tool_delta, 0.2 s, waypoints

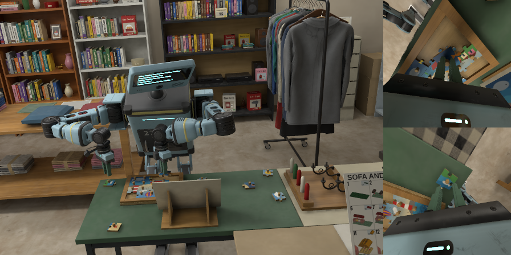R -488 891 1646, 0 100 1, -65 -1 76, 26. L -192 877 1604, 0 100 -1, 49 -1 -87, 11. Base. Camera 962, -2 38 93, 100 6 0

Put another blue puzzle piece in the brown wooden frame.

R500500500 L479461502501500485489 B500500500
